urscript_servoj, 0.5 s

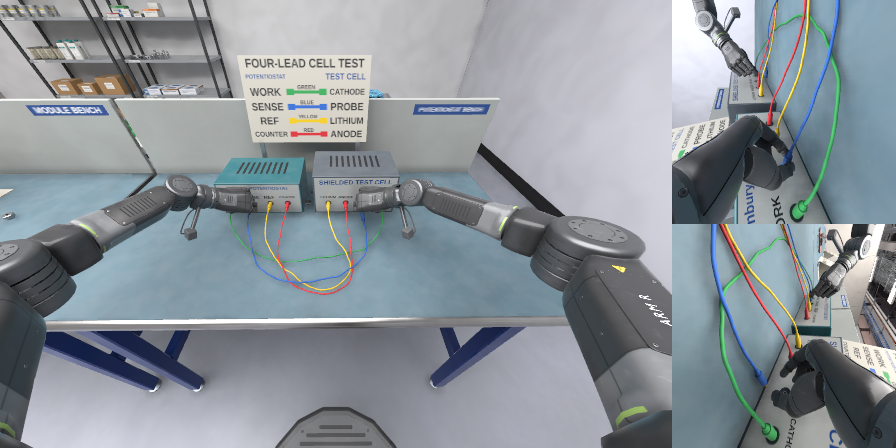R joints 84 30 -94 66 108 -26 -85, 687 -95 47, 69 2 -72, -3 100 0, 12, tips 15 28 124, 15 66 125, 7 43 74, -10 41 66, -21 39 59. L joints 82 45 -90 58 135 -40 -121, 685 284 47, 70 -2 -72, 3 100 0, 0, tips 16 -35 123, 17 -57 125, 7 -45 63, -10 -43 56, -22 -41 51. Torso joints 279. Base. Head 0 40. Camera 104 1 523, 73 0 -68, 0 -100 0
servoj([1.4661, 0.5182, -1.6455, 1.1580, 1.8900, -0.4552, -1.4760]) # right
rq_move(224) # right
set_thumb([0.015, 0.028, 0.124]) # right
set_index([0.015, 0.066, 0.125]) # right
set_middle([0.007, 0.043, 0.074]) # right
set_ring([-0.010, 0.041, 0.066]) # right
set_little([-0.021, 0.039, 0.059]) # right
servoj([1.4291, 0.7791, -1.5756, 1.0037, 2.3601, -0.7026, -2.1038]) # left
rq_move(254) # left
set_thumb([0.016, -0.035, 0.123]) # left
set_index([0.017, -0.057, 0.125]) # left
set_middle([0.007, -0.045, 0.063]) # left
set_ring([-0.010, -0.043, 0.056]) # left
set_little([-0.022, -0.041, 0.051]) # left
set_torso([0.279])
set_base([0.000, 0.000, 0.0000])
set_head([-0.0016, 0.6986])

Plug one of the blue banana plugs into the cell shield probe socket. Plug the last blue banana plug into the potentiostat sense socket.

servoj([1.4643, 0.5164, -1.6433, 1.1537, 1.8924, -0.4570, -1.4802]) # right
rq_move(223) # right
set_thumb([0.015, 0.029, 0.124]) # right
servoj([1.4274, 0.7549, -1.5642, 0.9587, 2.3642, -0.7229, -2.1179]) # left
rq_move(255) # left
set_thumb([0.019, -0.062, 0.113]) # left
set_index([0.021, -0.030, 0.113]) # left
